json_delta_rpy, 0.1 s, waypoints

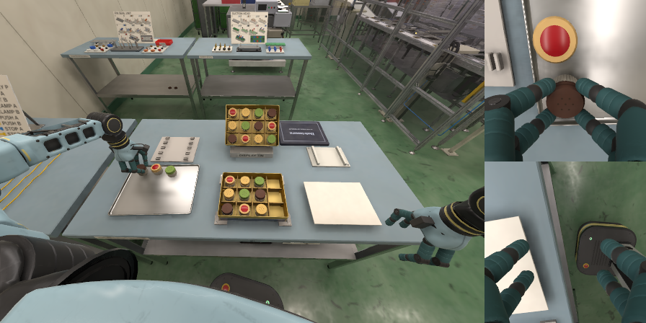R 347 -361 973, 0 0 -100, -100 -8 0, 70, tips 19 -43 131, 19 43 131, -19 43 131, -19 -43 131. L 417 540 897, 0 0 -100, -97 -24 0, 19, tips 19 18 131, 19 -17 130, -19 -18 131, -19 18 130. Base. Head 15 50. Camera 127 21 1428, 62 16 -77, 26 -97 0

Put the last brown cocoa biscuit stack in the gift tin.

{"right": {"position": {"x": -0.3, "y": -0.6, "z": -0.1}, "rotation": {"roll": -0.1, "pitch": -0.1, "yaw": -0.1}, "thumb": {"thumb_x": 0.0, "thumb_y": 0.1, "thumb_z": -0.8}, "index": {"index_x": 0.0, "index_y": -0.1, "index_z": -0.5}, "middle": {"middle_x": 0.0, "middle_y": 0.0, "middle_z": -0.5}, "ring": {"ring_x": 0.0, "ring_y": 0.0, "ring_z": -0.5}}, "left": {"position": {"x": 0.6, "y": -6.9, "z": 23.0}, "rotation": {"roll": 0.0, "pitch": 0.2, "yaw": 0.0}, "grip": 0.03, "thumb": {"thumb_x": -0.4, "thumb_y": -5.8, "thumb_z": -1.8}, "index": {"index_x": 0.0, "index_y": 8.3, "index_z": -2.4}, "middle": {"middle_x": 0.0, "middle_y": 9.4, "middle_z": -2.7}, "ring": {"ring_x": 0.0, "ring_y": -7.0, "ring_z": -2.1}}, "base": {"forward": 0.2, "left": 0.0, "turn_left": 0.0}, "head": {"pan": -0.3, "tilt": 0.1}}
